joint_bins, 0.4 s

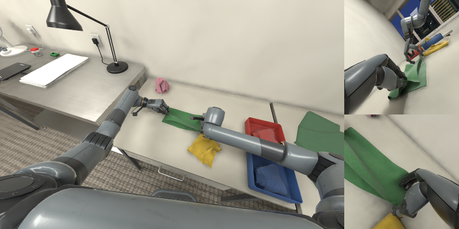R joints 36 54 -66 116 25 -75 86, 512 -136 821, -14 4 -99, 97 -19 -15, 56, tips 18 10 123, 27 82 124, 6 83 124, -13 40 67. L joints 34 21 -8 57 101 -85 -89, 588 94 833, -1 -64 -77, -2 77 -64, 0, tips 16 -42 124, 24 -52 126, 6 -49 124, -14 -43 56. Torso joints 672. Base. Head 6 52. Camera 122 8 1420, 61 6 -79, 10 -99 0

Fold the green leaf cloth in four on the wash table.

128 128 128 128 128 128 128 254 127 114 126 130 144 125 128 143 126 128 128 128 128 128 128 128 128 128 128 0 128 128 128 128 128 128 128 128 128 128 128 128 128 128 128 128 128 128
